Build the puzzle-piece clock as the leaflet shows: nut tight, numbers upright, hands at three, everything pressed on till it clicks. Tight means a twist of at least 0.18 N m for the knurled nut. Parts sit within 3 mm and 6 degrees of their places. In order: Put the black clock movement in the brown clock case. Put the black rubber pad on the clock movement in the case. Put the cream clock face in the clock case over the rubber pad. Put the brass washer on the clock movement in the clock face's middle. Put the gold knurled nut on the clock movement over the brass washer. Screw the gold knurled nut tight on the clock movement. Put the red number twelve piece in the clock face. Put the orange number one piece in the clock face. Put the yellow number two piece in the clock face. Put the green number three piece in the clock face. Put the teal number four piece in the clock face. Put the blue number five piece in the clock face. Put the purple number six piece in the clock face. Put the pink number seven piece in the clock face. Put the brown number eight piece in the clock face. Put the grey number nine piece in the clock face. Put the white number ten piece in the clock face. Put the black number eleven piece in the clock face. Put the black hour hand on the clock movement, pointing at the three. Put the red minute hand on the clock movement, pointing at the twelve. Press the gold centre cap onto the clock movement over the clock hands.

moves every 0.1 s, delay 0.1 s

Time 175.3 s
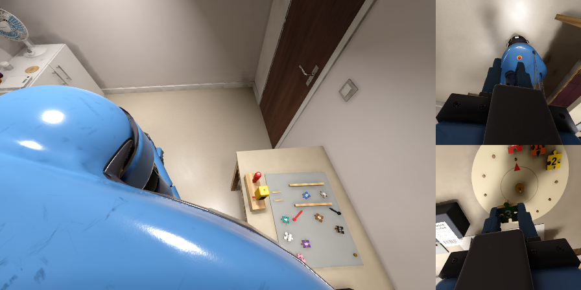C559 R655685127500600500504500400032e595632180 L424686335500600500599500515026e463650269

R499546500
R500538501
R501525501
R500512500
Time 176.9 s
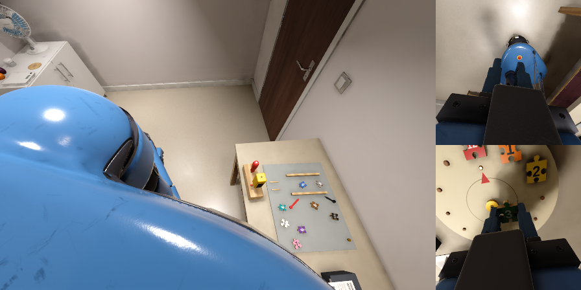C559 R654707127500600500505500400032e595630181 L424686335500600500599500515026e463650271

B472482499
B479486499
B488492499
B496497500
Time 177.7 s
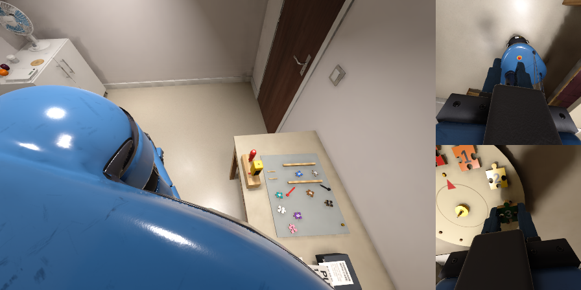C559 R654707126500600500505500400032e595630177 L424686334500600500599500515026e462650267

hold
hold
hold
hold
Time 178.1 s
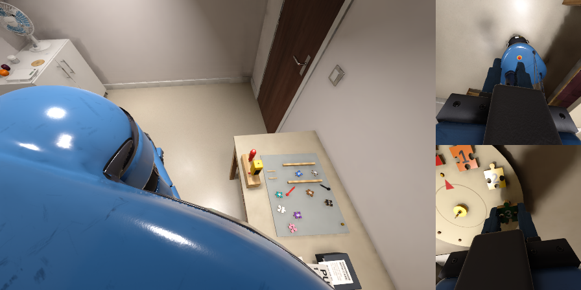C559 R654707127500600500505500400032e595630179 L424686335500600500599500515026e463650269

hold
R499505500500500500490
R498512499500500500490
R498518499500500500490
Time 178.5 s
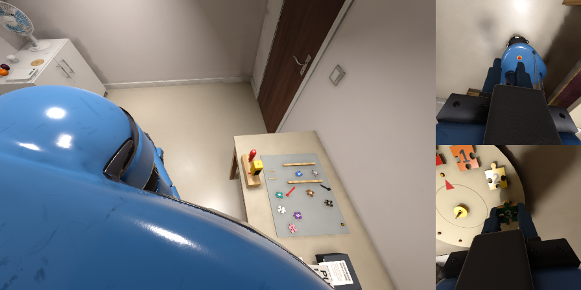C559 R654709127500600500505500400032e595630178 L424686334500600500599500515026e463650268

R499520500
R500516500
R500512500
R500508500
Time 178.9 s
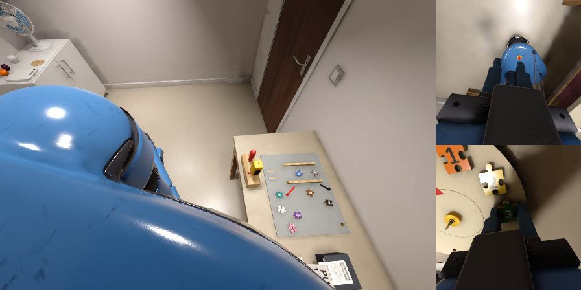C559 R653717127500600500505500400031e597628176 L424686335500600500599500515026e463650268

R500506501
R500505501
hold
hold
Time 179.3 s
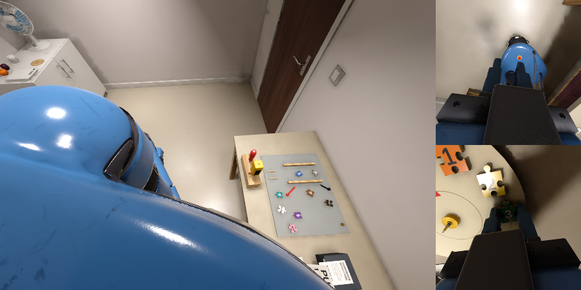C559 R654717126500600500505500400031e600626174 L424686335500600500599500515026e463650268

R500503502
R500502501500500500514
R500501501500500500510
hold
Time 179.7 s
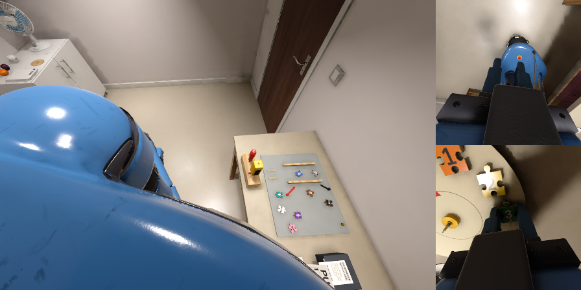C559 R653717126500600501505501400031e599626175 L424686335500600500599500515026e463650268

hold
hold
hold
R500498500
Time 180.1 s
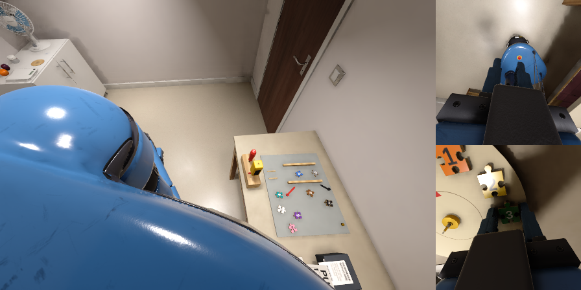C559 R653718127500600500505500400041e599626175 L424686335500600500599500515026e463650268

R500489500
R500480500500500500503
R499476500
R498476500
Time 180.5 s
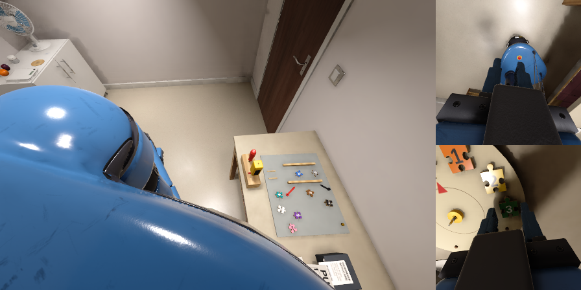C559 R653712127500600500505500400041e596629177 L424686335500600500599500515026e463650268

R498485500
hold
hold
hold
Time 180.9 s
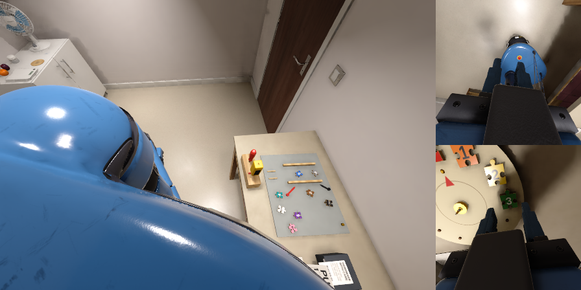C559 R653706127500600500505500400044e594631179 L424686335500600500599500515026e463650268

hold
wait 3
R500500499
hold
hold
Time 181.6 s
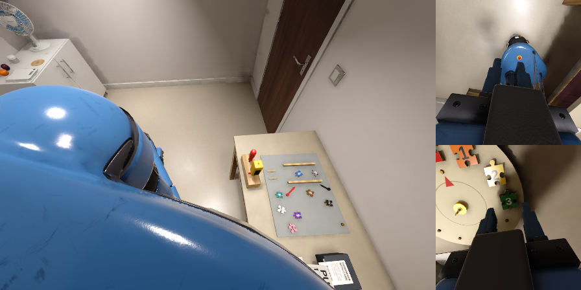C559 R653707126500600500505500400044e594631178 L424686335500600500599500515026e463650268

hold
R500497500 L500498500
R500492500e500493500 L500492500e500492500
R500488500e500486500 L500487500e500486500
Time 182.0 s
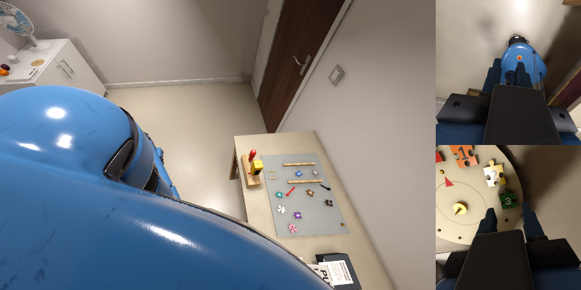C559 R653706126500600500505500400044e594631178 L424686334500600500599500515026e463650268

R500488500e500486500 L500489500e500487500
Re500494500 L500496500
L500499500
hold
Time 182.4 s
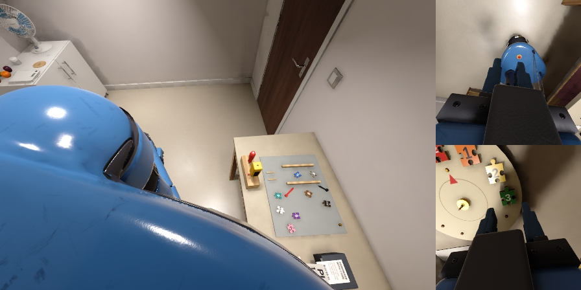C559 R653707126500600500505500400044e595631178 L424686335500600500599500515026e463650268

hold
hold
B498502495
B493508482
B486517466
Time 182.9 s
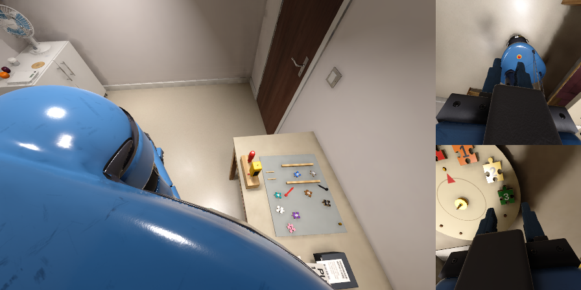C559 R652707126500600500505500400044e595631179 L424686334500600500599500515026e462650268

B481524452
B478528442
B477530440
B479528445
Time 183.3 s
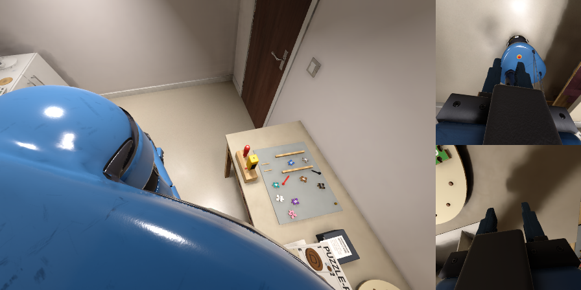C559 R653707127500600500505500400044e598631182 L424686335500600500599500515026e464650268

B483521455
B489513470
hold
hold
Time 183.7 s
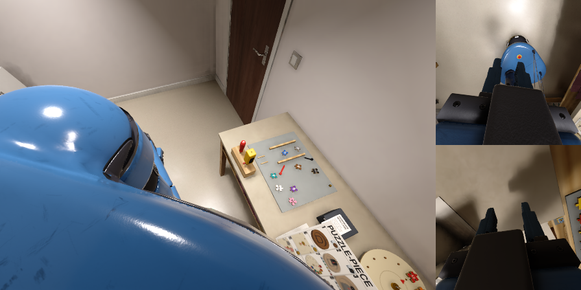C559 R654706126500600500505500400044e597631179 L425686335500600500599500515026e464650268

hold
hold
hold
hold
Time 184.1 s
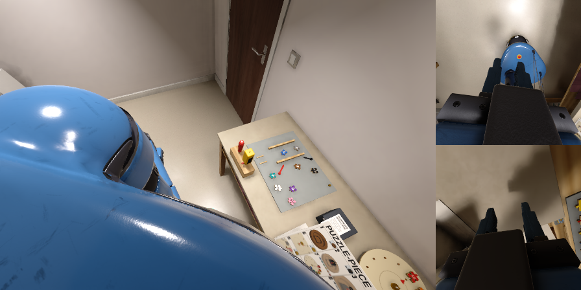C559 R652707126500600500505500400044e593631178 L424686335500600500599500515026e461650268

hold
hold
hold
hold
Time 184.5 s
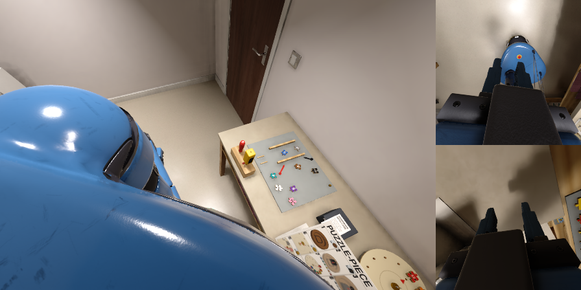C559 R653706126500600500505500400044e595631178 L424686335500600500599500515026e463650268

R500491500
R499479499
R499468501
R501460505500498500500
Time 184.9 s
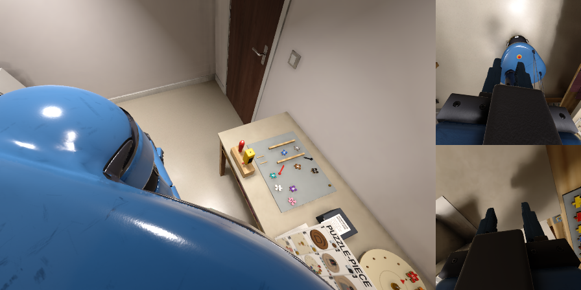C559 R653700126500600500505500400044e594632179 L424686335500600500599500515026e462650268

R508464515500495500500
R514473526500492501500
R522484537500488501500
R527493545501485500500
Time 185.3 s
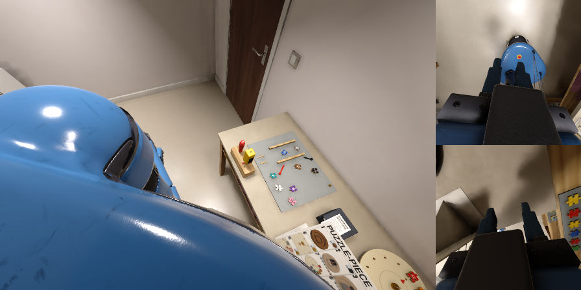C559 R657686135500600499514499401044e594633183 L424686335500600500599500515026e463650268

R528498550501484500500
R525499551500483500500
R518500551500480500500
R508500552501479500500
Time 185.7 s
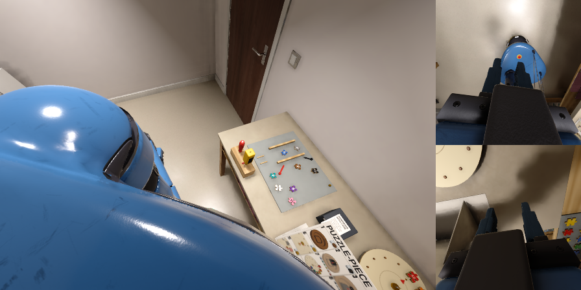C559 R669685157500600499540500408044e598635192 L424686335500600500599500515026e462650268

R497499554501477500500
R489500555500475500500
R484500556500475500500
R482501557501475500500
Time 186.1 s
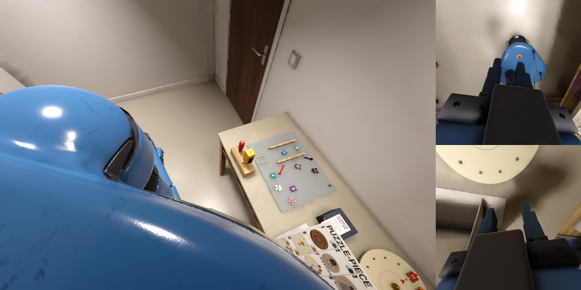C559 R667685181500600499570500429044e593640203 L424686335500600500599500515026e463650268

R481501558501474500500
R481500558501474500500
R481500558500474501500
R481500557500475501500
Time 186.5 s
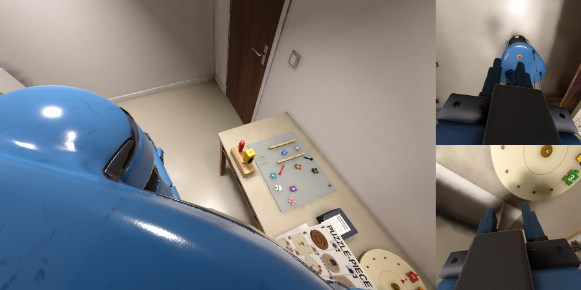C559 R659685207500600500592500462044e582645212 L424686335500600500599500515026e463650268

R481501557501475500500
R482501557501474500500
R482500557501474500500
R480500555501475500500
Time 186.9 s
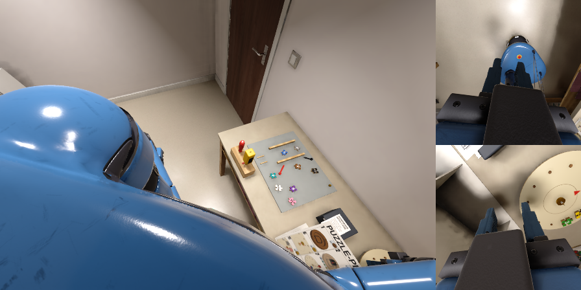C559 R650685233500600499600500501044e575647219 L424686335500600500599500515026e463650268

R478500554501475501500
R475500554500475501500
R472500552500475500500
R469499550501475500500
